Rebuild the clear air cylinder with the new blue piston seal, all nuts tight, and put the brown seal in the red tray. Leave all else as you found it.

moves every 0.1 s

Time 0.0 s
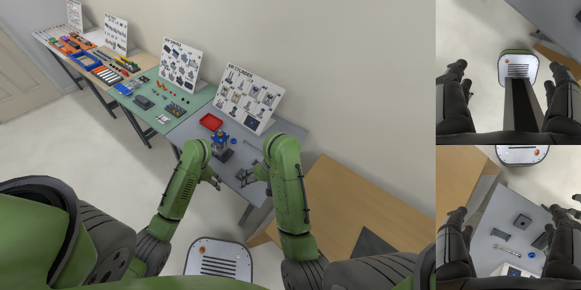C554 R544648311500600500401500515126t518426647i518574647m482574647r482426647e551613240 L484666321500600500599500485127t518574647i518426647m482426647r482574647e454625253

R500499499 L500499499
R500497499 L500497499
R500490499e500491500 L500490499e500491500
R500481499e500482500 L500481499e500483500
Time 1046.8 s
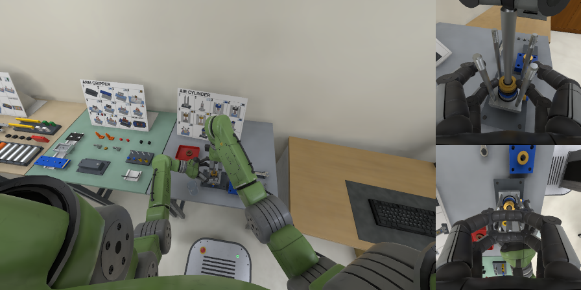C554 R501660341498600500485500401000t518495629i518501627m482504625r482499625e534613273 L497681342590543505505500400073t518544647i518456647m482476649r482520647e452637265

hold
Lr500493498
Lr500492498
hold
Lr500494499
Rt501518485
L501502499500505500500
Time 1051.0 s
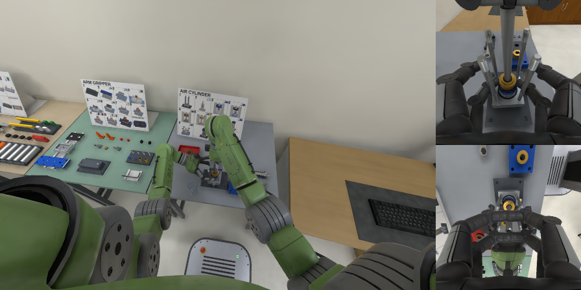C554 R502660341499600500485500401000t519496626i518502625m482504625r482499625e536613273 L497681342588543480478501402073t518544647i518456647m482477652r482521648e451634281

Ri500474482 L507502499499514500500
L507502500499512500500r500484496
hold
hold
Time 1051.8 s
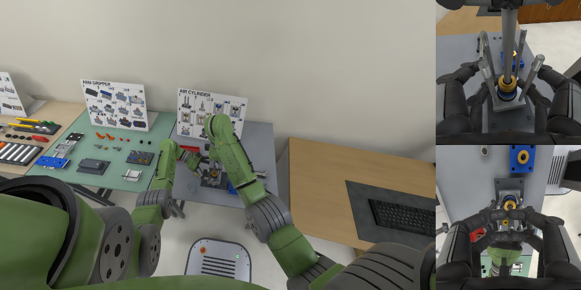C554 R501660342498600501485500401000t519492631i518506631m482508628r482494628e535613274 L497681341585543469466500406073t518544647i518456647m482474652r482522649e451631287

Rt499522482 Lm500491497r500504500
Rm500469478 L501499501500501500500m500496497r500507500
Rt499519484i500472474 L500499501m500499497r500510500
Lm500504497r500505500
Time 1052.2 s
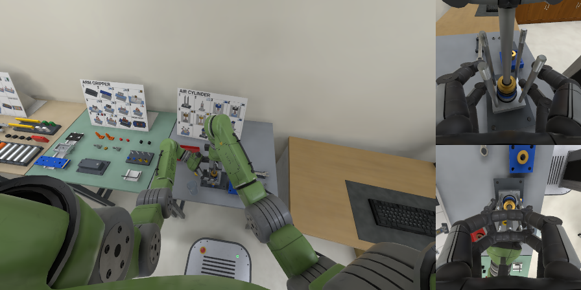C554 R501660342498600500485500401000t518494629i518503629m482506627r482496627e534613273 L497682341585543468465499406073t518544647i518456647m482467649r482528650e451631288

Lr500501498
hold
Lr500499498
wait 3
R503510498 L501500500500499499500r500500499
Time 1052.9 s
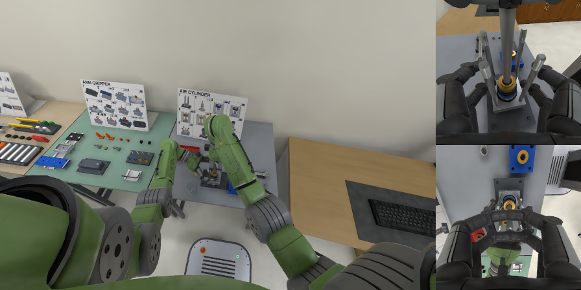C554 R501660341498600500485500401000t518494629i518503629m482506627r482496627e534613273 L497681341585543468465500406073t518544647i518456647m482471647r482529647e451631288

R503507498 L501500500500498499500
R503504497 L501500500500496499500
R503501497r500528478 L500500500499495498500
R502499497 L500500499499494497500
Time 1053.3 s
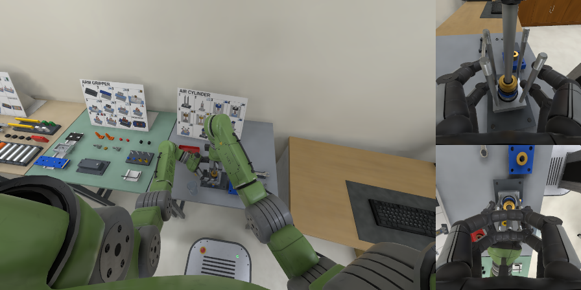C554 R501659341499600500485499401000t518494629i518503629m482506628r482497628e534613272 L497681341587541472469499405073t518544647i518456647m482471647r482529646e450632285

R502496498 L500500499500494497500
R501494498m500471476r500528475 L500500498500494498500
R501492498r500528475 L500500498500494498500e500507489
R501491499 L500500498499494497500
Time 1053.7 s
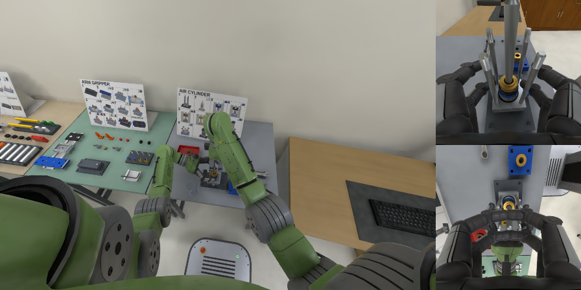C554 R501656340500600499485499401000t518494629i518503629m482506629r482497629e534611272 L497681341591537480479500402073t518544647i518456647m482471647r482529646e450633281

R501492499 L501500498499494497500
L501499499500495498500
L500500499500497499500
hold
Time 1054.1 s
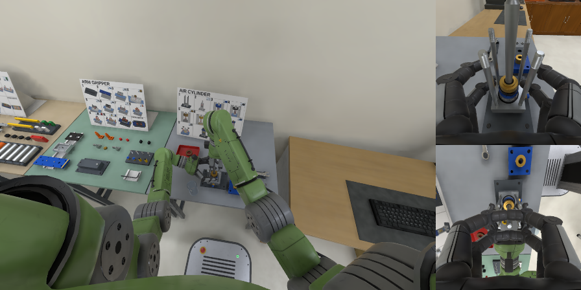C554 R501655340500600499485499401000t518494629i518503629m482506629r482497629e534610273 L497681341593535485484500401073t518544647i518456647m482471647r482529646e450635277

R501499499
L501499499500499500500
hold
hold
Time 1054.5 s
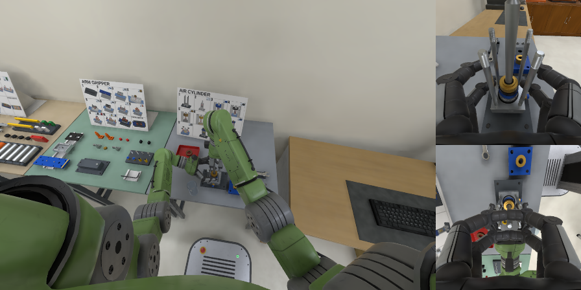C554 R501655340500600499485499401000t518494629i518503629m482506629r482497629e534610273 L497681341593535486485499401073t518544647i518456647m482471647r482529646e450635277

hold
hold
hold
L501499498
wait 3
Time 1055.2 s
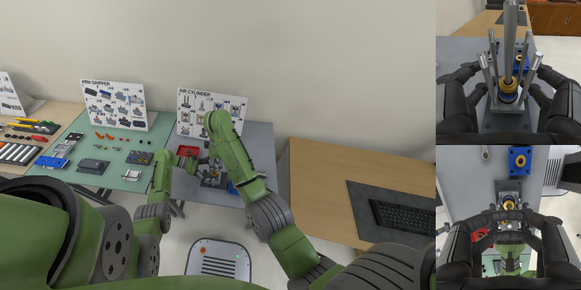C554 R501655340500600499485499401000t518494629i518503629m482506629r482497629e534610273 L497681341593535486485500401073t518544647i518456647m482471647r482529646e450635277

R504499498 Lm500485500r500515500
R509498498
R516496497501500501500
R522496495501500502500e512498491
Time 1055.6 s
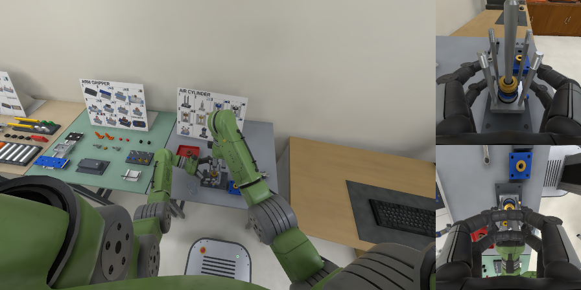C554 R506654340499600500485500401000t518494629i518503629m482506629r482497629e536610271 L497681341593534486485500401073t518544647i518456647m482457647r482543646e450635276

R528499494501500504500 Le500500502
R530502493501500507500
R530505493501500509500
R529505494501500511500
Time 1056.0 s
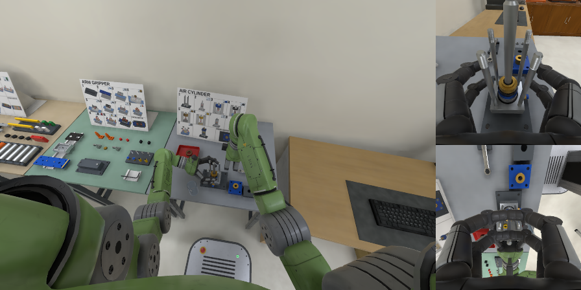C554 R517655338488599502485500401000t518494629i518503629m482506629r482497629e543613265 L497681341593535486485500401073t518544647i518456647m482456647r482544646e450635277

R529507494501500511500
R530507494502500511500
R530506494502500511500
R530507494502500511500
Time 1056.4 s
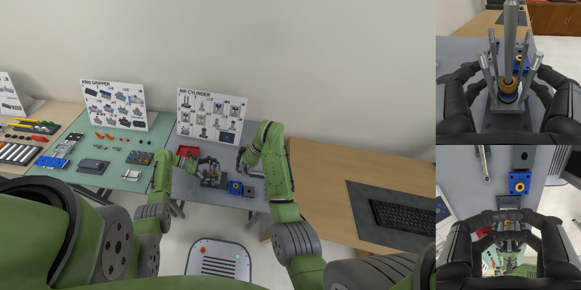C554 R529658335472596504485500401000t518494629i518503629m482506629r482497629e550617259 L497681341593535486485500401073t518544647i518456647m482456647r482544646e450635277

R528507495501500510500
R525506495501500509500
R519504496501500507500
R512503497501500505500
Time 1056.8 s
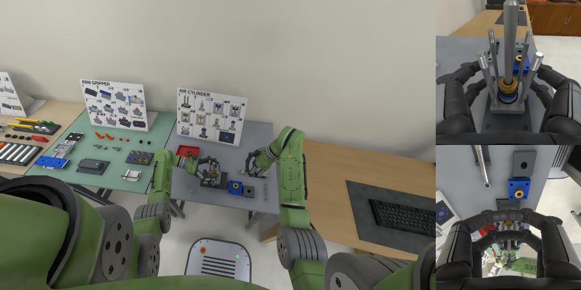C554 R537660334461592506485500401000t518494629i518503629m482506629r482497629e553620256 L497681341593535486485500401073t518544647i518456647m482456647r482544646e450635277

R506501498
hold
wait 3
Rt500516488i500475479m500474480r500526479
Rt500508498i500482490m500481491r500518491
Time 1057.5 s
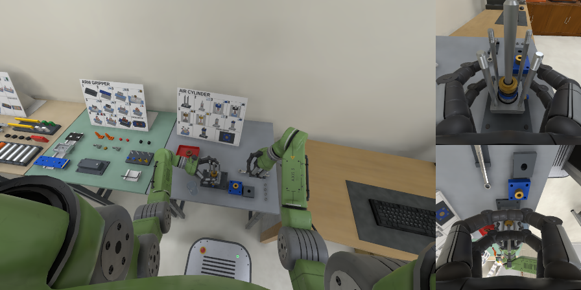C554 R538660334460591506485500401000t518494630i518503630m482506629r482497629e554620255 L497681341593535486485500401073t518544647i518456647m482456647r482544646e450635277

Rt500490513i500506513m500504514r500494514
Rt500456521i500545522m500544522r500455522
Rt500439514i500565516m500558515r500437515
Ri500555505m500554505r500442504
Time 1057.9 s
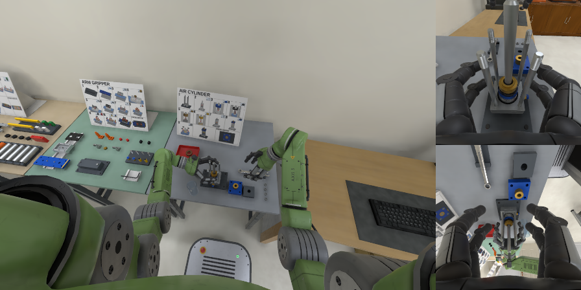C554 R538660334460591506485500401090t518444651i518550653m482549652r482450652e554620255 L497681341593535486485500401073t518544647i518456647m482456647r482544646e450635277

Rt500472496i500533495m500533495r500466495
Rt500489497i500516495m500517495r500485495
hold
Rt500497499r500497499
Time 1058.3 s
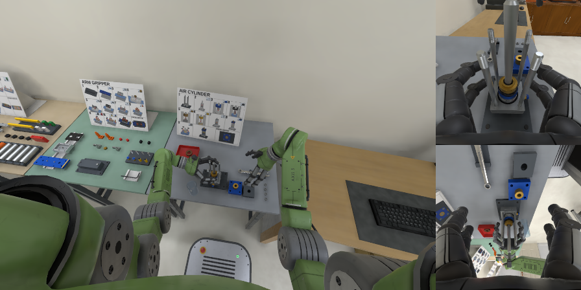C554 R538660334460591506485500401126t518427647i518573647m482573647r482427647e554620255 L497681341593535486485500401073t518544647i518456647m482456647r482544646e450635277

hold
Rm500501500 L500499499
L498497499
Rt500501500 L495494500
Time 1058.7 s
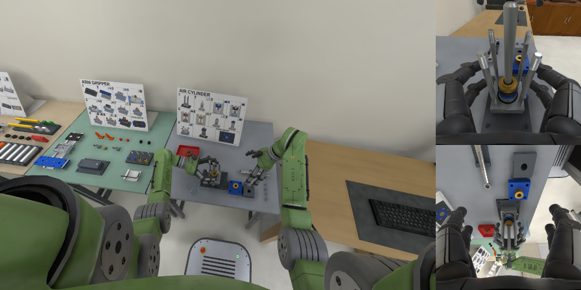C554 R538660334460591506485500401126t518425647i518574647m482574646r482426647e554620255 L496680341593535486485500401073t518544647i518456647m482456647r482544646e450635277

L490490501
L485488501500499500500
L481489502500497500500
L478491503500495500500
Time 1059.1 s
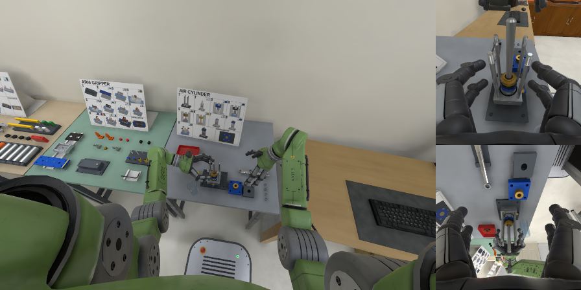C554 R538660334460591506485500401126t518426647i518574647m482574647r482426647e554620255 L491676342593535488487500401073t518544647i518456647m482456647r482544646e448634276

L475494504500494500500
L476495504500494499500
L485497502500496500500
L495498501
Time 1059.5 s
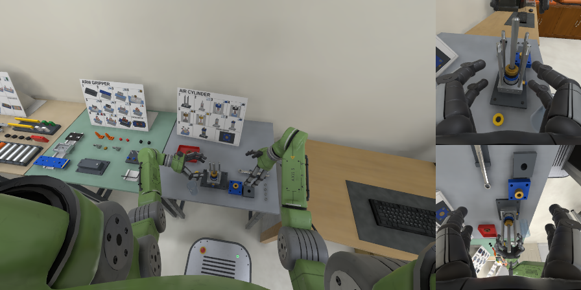C554 R538660334460591506485500401126t518426647i518574647m482574647r482426647e554620255 L482675344594534495495500400073t518544647i518456647m482456647r482544646e446634275

hold
hold
L492502501500497500500t500497500i500503500m500503500r500497500
L483505504500493500500t500491500i500508500m500508500r500491500
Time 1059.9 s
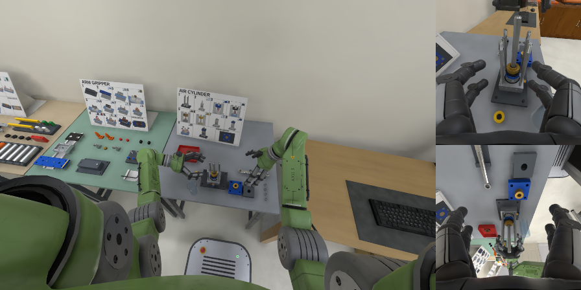C554 R538660334460591506485500401126t518426647i518574647m482574647r482426647e554620255 L481675345594535497497499400072t518544647i518456647m482456647r482543646e445634275

L481511507500491500500t500488500i500512500m500512500r500488500
L484516508501490500500t500489500i500512500m500512500r500489500
L488520507500490500500t500491499i500514498m500514498r500486498
L491522506500491500500t500499500i500501500m500501500r500499500
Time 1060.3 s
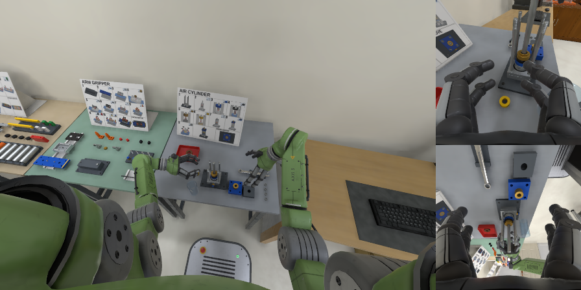C554 R539660334460591506485500401126t518426647i518574647m482574647r482426647e554620255 L474681348594534509510499401046t518531646i518470646m482470646r482530646e444635275

L494523504500494500500t500495499i500507499m500507499r500493499
L497525501500497501500t500501501i500498501m500498501r500503501
L499524500
L500522499501499501500
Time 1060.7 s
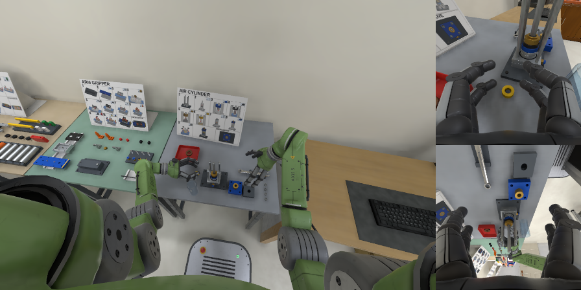C554 R538660334460591506485500401126t518426647i518574647m482574647r482426647e554620255 L472692350593534514515499401043t518530647i518471647m482471647r482529646e442636277

L500516499
L500510499
L500504499
L501501499
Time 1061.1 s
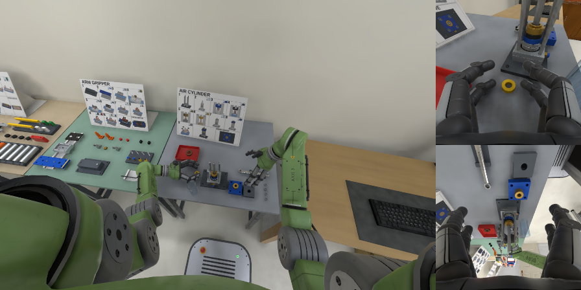C554 R538660334460591506485500401126t518426647i518574647m482574647r482426647e554620255 L472696350593534515516500401044t518530647i518470647m482471647r482530646e441637279

hold
hold
L500501499
L500503499
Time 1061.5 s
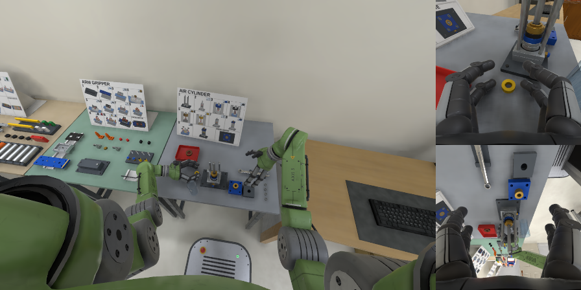C554 R538660334460591506485500401126t518426647i518574647m482574647r482426647e554620255 L472697350593534515516500401044t518530647i518470647m482471647r482530646e441637279

L501503499
L501502499
hold
hold
hold
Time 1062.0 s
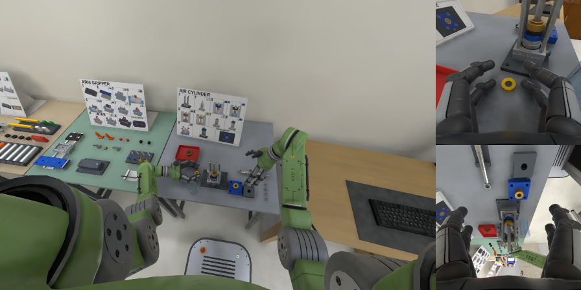C554 R538660334460591506485500401126t518426647i518574647m482574647r482426647e554620255 L472698350593534515516500401044t518530647i518470647m482471647r482530646e441637280

Lt500514499i500485500m500513500r500488500
hold
Lt500511500i500488500r500488500
Lt500504500
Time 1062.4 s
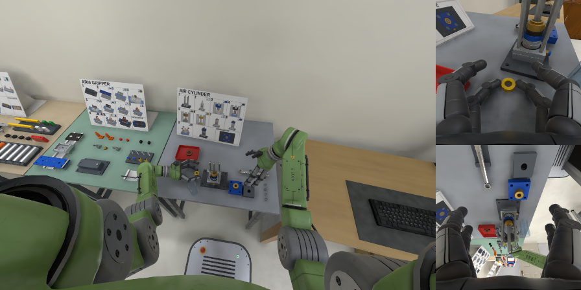C554 R538660334460591506485500401126t518426647i518574647m482574647r482426647e554620255 L472698350593534515516500401070t518543646i518457647m482481647r482520647e441637280

Lm500505499r500493500
Lm500508498r500490499
Lm500510497r500488497
Lm500513496r500486495
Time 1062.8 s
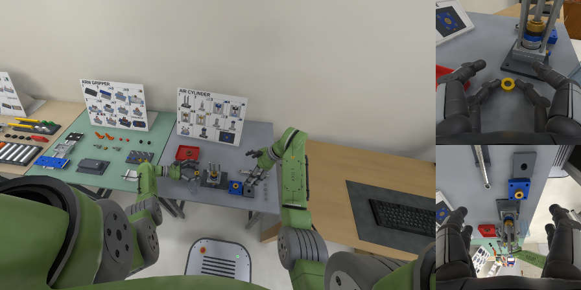C554 R538660334460591506485500401126t518426647i518574647m482574647r482426647e554620255 L472698350593534515516500401072t518544647i518456647m482481647r482518648e441637280

Lm500515495r500485494
Lm500517494
hold
hold
L500497499
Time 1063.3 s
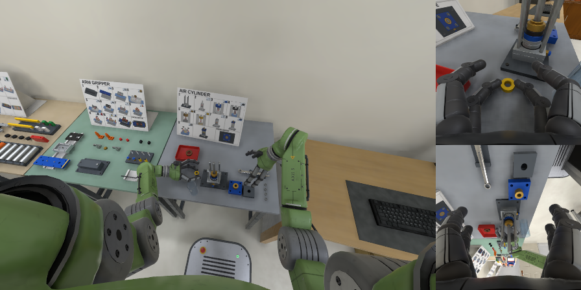C554 R538660334460591506485500401126t518426647i518574647m482574647r482426647e554620255 L472698350593534515516500401072t518544647i518456647m482481647r482518647e441637280

L500496498
L500494499
L501493499
L501494499
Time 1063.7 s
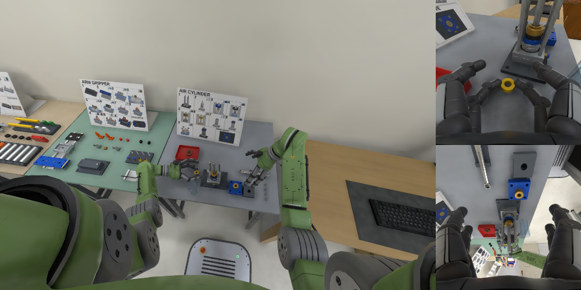C554 R538660334460591506485500401126t518426647i518574647m482574647r482426647e554620255 L472696350593535515516500401072t518544647i518456647m482481647r482518647e442637278

hold
L500499499
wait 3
L500496499
L500491499
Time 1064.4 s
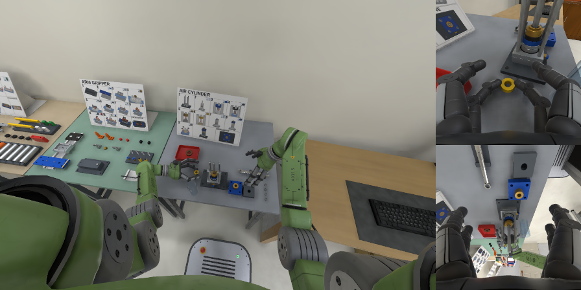C554 R538660334460591506485500401126t518426647i518574647m482574647r482426647e554620255 L472695350593534515516500401072t518544647i518456647m482481647r482518647e442637278

L500484499
L501477499
L502472499
L502469499500501499500
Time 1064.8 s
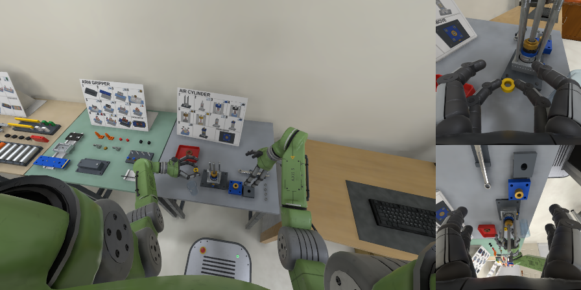C554 R538660334460591506485500401126t518426647i518574647m482574647r482426647e554620255 L472688350592535515516500401072t518544647i518456647m482481647r482518647e444636274

L503468498500502499500
L504468497500504500500
L506468496500505500500
L507468496500506499500
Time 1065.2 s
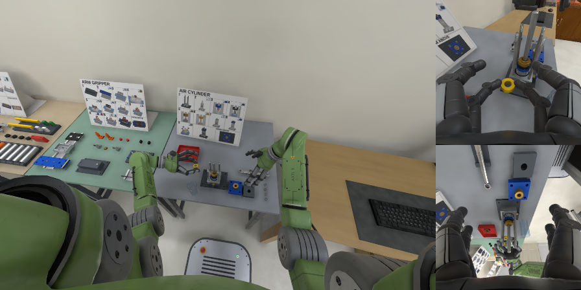C554 R538660334460591506485500401126t518426647i518574647m482574647r482426647e554620255 L474675349593535512513500401073t518544647i518456647m482482647r482518647e445634272

L508469495500506499500e501495502
L509469495500507499500e501496503
L509470494500507499500
L509469495500506499500
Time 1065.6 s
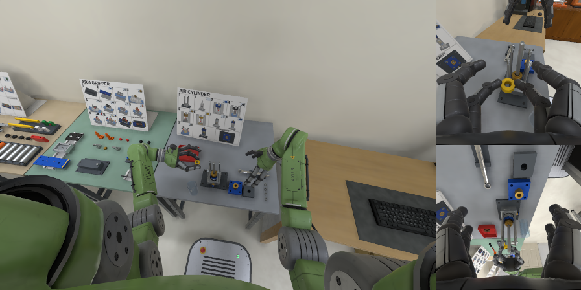C554 R538660334460591506485500401126t518426647i518574647m482574647r482426647e554620255 L477662347594535504505500400073t518544647i518456647m482482647r482518647e446632273

L510471495500506500500
L512474495500506500500
L516479494500506499500
L522486493500507499500
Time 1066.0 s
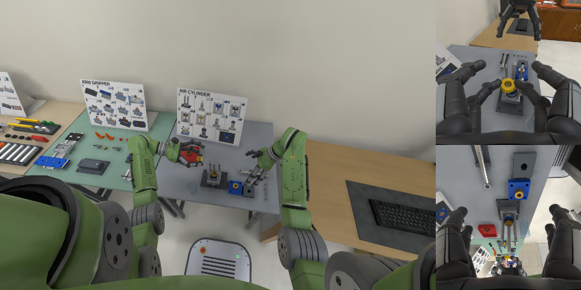C554 R538660334460591506485500401126t518426647i518574647m482574647r482426647e554620255 L481651345594535497497500400073t518544647i518456647m482482647r482518647e447629273

L527492492500507499500
L529497492500506500500
L526500493500504500500
L521502495500503500500
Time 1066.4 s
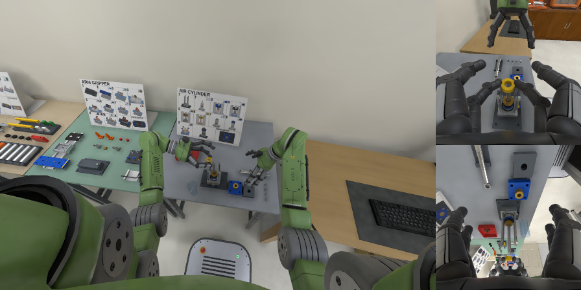C554 R538660334460591506485500401126t518426647i518574647m482574647r482426647e554620255 L493649342593535488487500401073t518544647i518456647m482482647r482518647e449629273

L514504496500502500500
L507503497500502499500
L502502498
L500500499500500500500
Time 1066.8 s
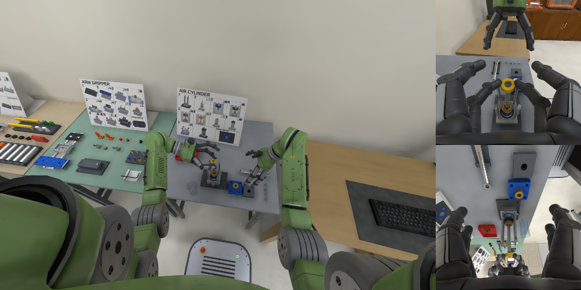C554 R538660334460591506485500401126t518426647i518574647m482574647r482426647e554620255 L497650341593534485485499401073t518544647i518456647m482482647r482518647e450629273

hold
hold
hold
L500501499
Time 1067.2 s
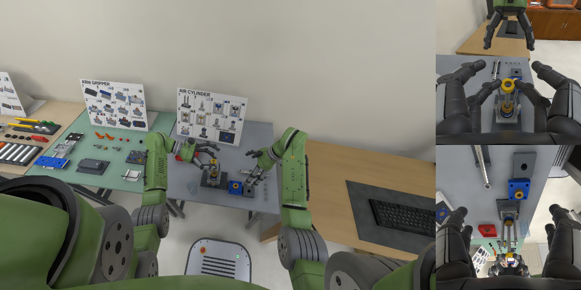C554 R538660334460591506485500401126t518426647i518574647m482574647r482426647e554620255 L497650341593534486485499401073t518544647i518456647m482482647r482518647e450629273

L500502499
L500504499
L500506499
L500508499
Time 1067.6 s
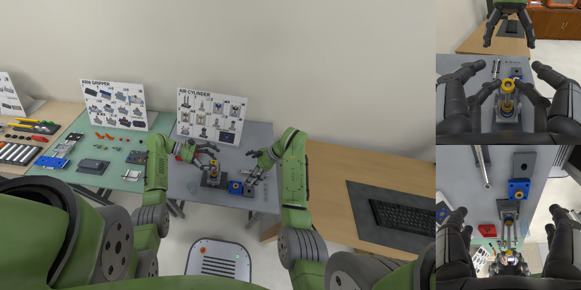C554 R538660334460591506485500401126t518426647i518574647m482574647r482426647e554620255 L497652341593534485485499401073t518544647i518456647m482482647r482518647e450630273

L500509499
L500506499
hold
hold
hold
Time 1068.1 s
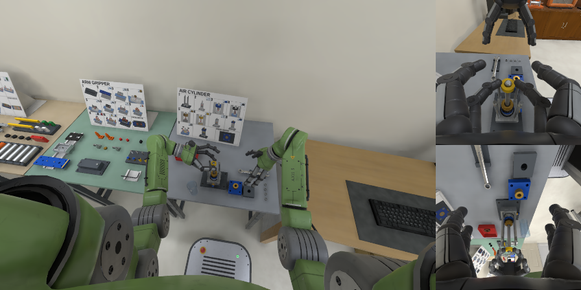C554 R538660334460591506485500401126t518426647i518574647m482574647r482426647e554620255 L497655341593534485485499401073t518544647i518456647m482482647r482518647e450630273

L501507499
L501515499
L501520499
L500519499
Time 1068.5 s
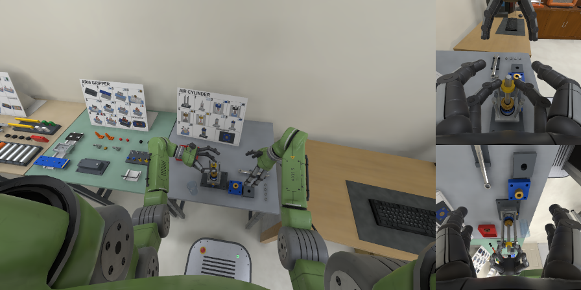C554 R538660334460591506485500401126t518426647i518574647m482574647r482426647e554620255 L498660341593534485485499401073t518544647i518456647m482482647r482518647e450631274

L500519499
L500519499
L500519499
L500519498
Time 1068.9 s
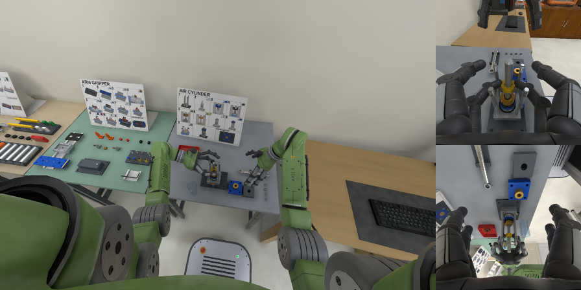C554 R538660334460591506485500401126t518426647i518574647m482574647r482426647e554620255 L498668341593534485485499401073t518544647i518456647m482482647r482518648e450633275

L500519499
L500519498
L500514499
L500509498
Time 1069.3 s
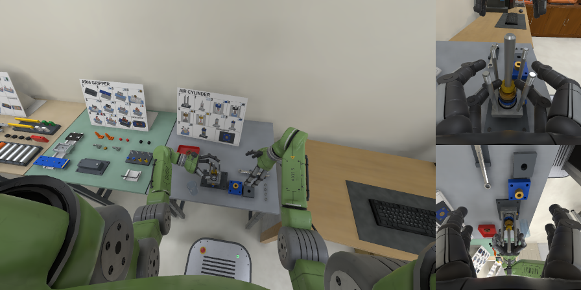C554 R538660334460591506485500401126t518426647i518574647m482574647r482426647e554620255 L498675341593534485485499401073t518544647i518456647m482482647r482518647e450634276

hold
L500500499
hold
hold
L499500499
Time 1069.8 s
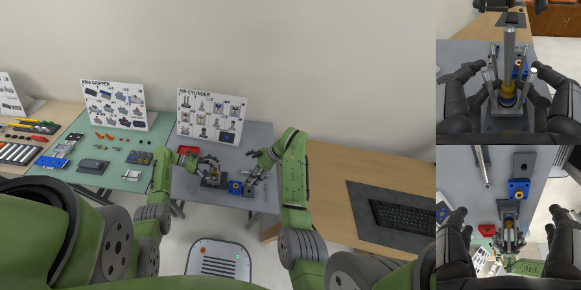C554 R538660334460591506485500401126t518426647i518574647m482574647r482426647e554620255 L497677341593534486485499401073t518544647i518456647m482482647r482518647e450634276

hold
L499500499
hold
hold
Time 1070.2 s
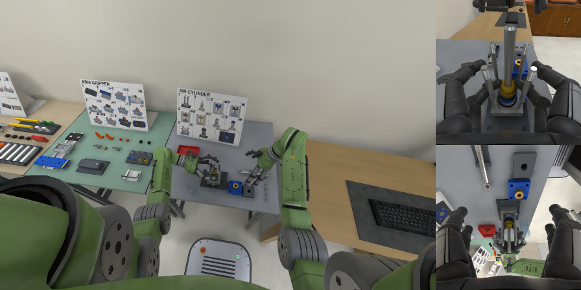C554 R538660334460591506485500401126t518426647i518574647m482574647r482426647e554620255 L497677341593534486485499401073t518544647i518456647m482482647r482518647e450634276

hold
hold
L499499499
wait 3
Lm500501500r500499500
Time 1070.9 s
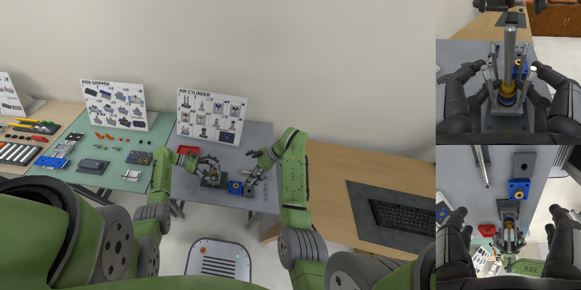C554 R538660334460591506485500401126t518426647i518574647m482574647r482426647e554620255 L497677341593534485485499401073t518544647i518456647m482482647r482518647e450634276

Lm500501500r500499500
Lt500501500i500499500m500499500r500501500
Lt500502500i500498500m500499500r500501500
Lt500503500i500497500m500498499r500502499
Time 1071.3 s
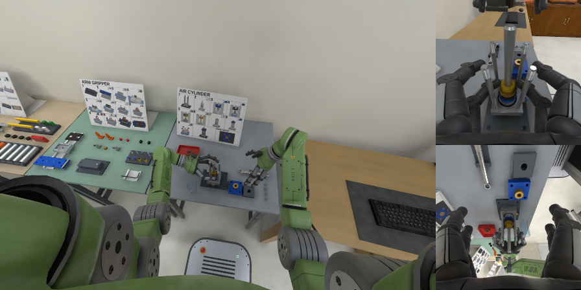C554 R538660334460591506485500401126t518426647i518574647m482574647r482426647e554620255 L497677341593534486485499401075t518545647i518455647m482480648r482520648e450634276

Lt500504500i500496500m500498499r500502499
Lt500507500i500492500m500489499r500510499
Lt500505500i500495500m500485500r500515500
Lt500501500i500498500m500481500r500518500
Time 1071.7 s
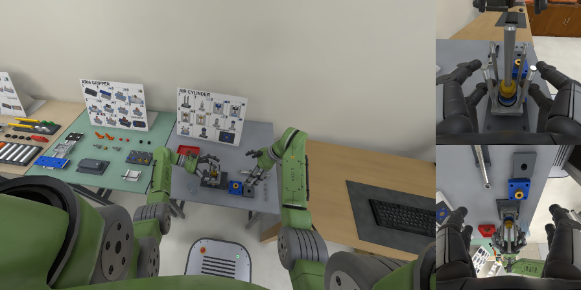C554 R538660334460591506485500401126t518426647i518574647m482574647r482426647e554620255 L497677341593534486485499401087t518552647i518449647m482469647r482531647e450634276

Lt500497500i500502500m500485500r500516500
Lt500496500i500504499r500511499
Lt500496500i500505500
Lt500496500i500505500
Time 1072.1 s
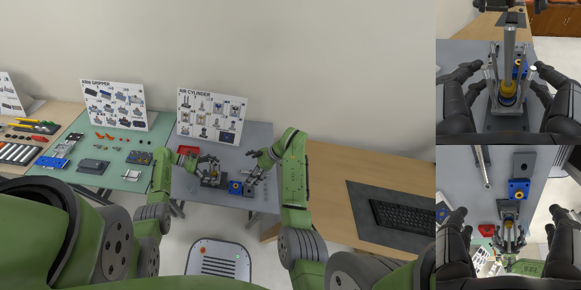C554 R538660334460591506485500401126t518426647i518574647m482574647r482426647e554620255 L497677341593534486485499401080t518548647i518452646m482457647r482543647e450634276

Lt500496500
hold
L498499500
L495497500i500501500
